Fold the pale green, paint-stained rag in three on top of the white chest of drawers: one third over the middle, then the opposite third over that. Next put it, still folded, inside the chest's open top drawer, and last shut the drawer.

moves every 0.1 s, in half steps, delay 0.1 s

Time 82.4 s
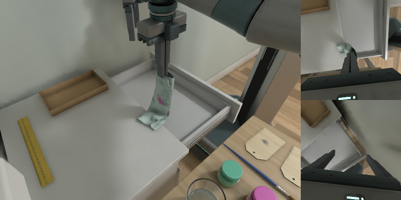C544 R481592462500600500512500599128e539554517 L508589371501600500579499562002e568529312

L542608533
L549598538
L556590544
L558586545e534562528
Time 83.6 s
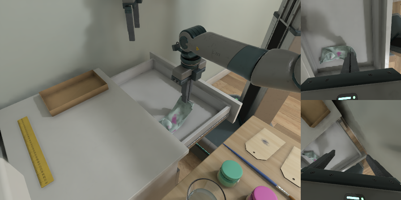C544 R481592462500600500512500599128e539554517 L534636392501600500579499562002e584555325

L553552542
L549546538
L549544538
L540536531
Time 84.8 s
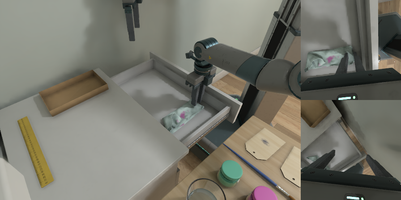C544 R481592462500600500512500599128e539554517 L548650403500600501579500562022e593565332

L504400503
L509396507
L514396512
L516414512
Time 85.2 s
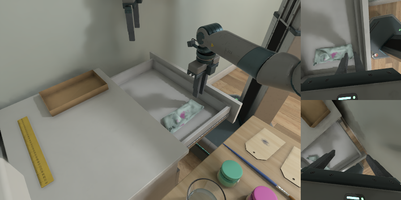C544 R481592462500600500512500599128e539554517 L549636403499600501579500562022e590562329

L513446508
L506476503
hold
hold
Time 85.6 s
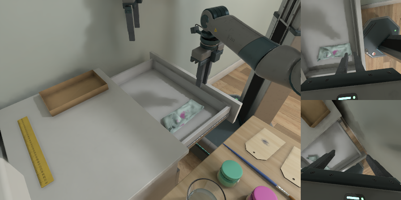C544 R481592462500600500512500599128e539554517 L551625405499600501579500562022e588560328

hold
L471514479500500500504
L440530457500500500509
L414544436
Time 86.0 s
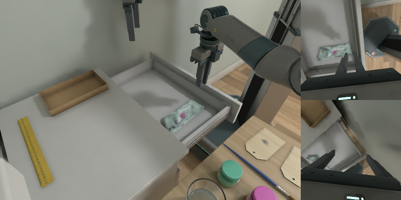C544 R481592462500600500512500599128e539554517 L550625404500600501579500562022e588560328

L407548431500500500513
L405548429
L409550433500500502514
L424554443
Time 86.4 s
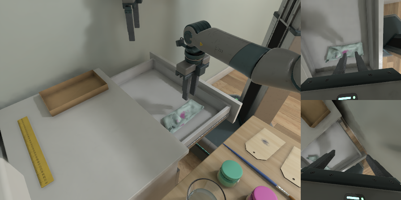C544 R481592461500600500512500599128e539554517 L535634393500600501579499562035e584555325

L444558456
L467558474
L484556488
L494550497
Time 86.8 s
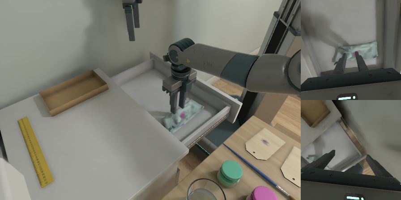C544 R481592462500600500512500599128e539554517 L524643385500600501579499561036e581555325

L500546500498500500500
L502530500
hold
hold
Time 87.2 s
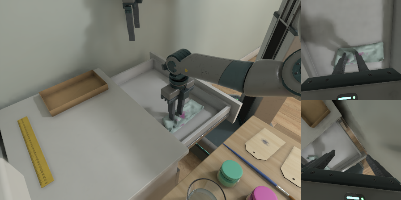C544 R481592462500600500512500599128e539554517 L523652384500600500579499562036e582558328

L502498502500500502490
L502498502500500502490
L500498502500500500490
L500498502500500500497
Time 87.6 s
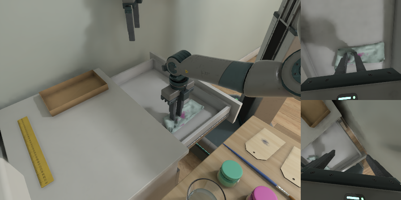C544 R481592462500600500512500599128e539554517 L523652384500600500579500562026e582559328

L500498502500500500490
L502498502500500500490
hold
hold
